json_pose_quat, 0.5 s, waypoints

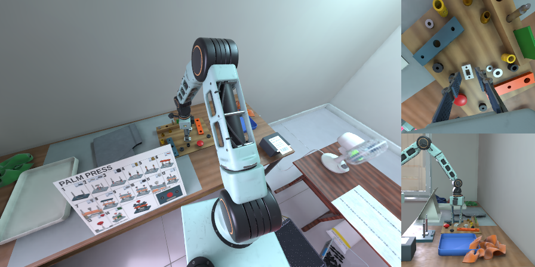R 537 91 47, 0 0 -100, 99 -16 0, 42. Base. Camera -6 119 736, 62 -13 -78, -21 -98 0
{"arm": {"position": [0.537, 0.091, 0.047], "rotation": [0.002, 0.760, 0.650, 0.000], "gripper": 0.042}, "base": [0.000, 0.000, 0.000]}

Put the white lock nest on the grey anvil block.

{"arm": {"position": [0.536, 0.093, 0.033], "rotation": [0.002, 0.759, 0.651, 0.000], "gripper": 0.037}}
